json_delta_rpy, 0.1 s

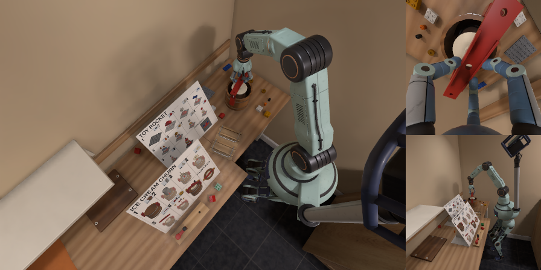R 310 -399 994, -2 -1 -100, 96 -28 -1, 36, tips 0 -31 147, 20 12 146, -21 13 146. Base. Camera 306 299 1861, 13 -35 -93, -97 -24 -4

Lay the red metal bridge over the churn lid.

{"arm": {"position": {"x": -0.2, "y": 0.9, "z": 0.3}, "grip": 0.15}}
